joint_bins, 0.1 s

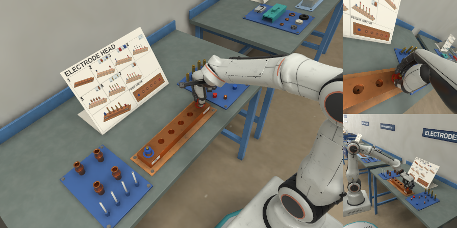R joints 9 -2 123 -40 33 41, 580 -116 61, 1 1 -100, 82 -57 0, 15, tips 21 49 176, 34 85 177, 9 86 177, -14 60 80, -31 60 72. Torso joints 408. Base. Camera 46 449 826, 54 -41 -73, -66 -75 -7

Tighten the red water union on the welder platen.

122 132 123 115 145 150 1 128 128 128 128 128 128 128 128 128 128 128 128 128 128 128 128 128 128 128
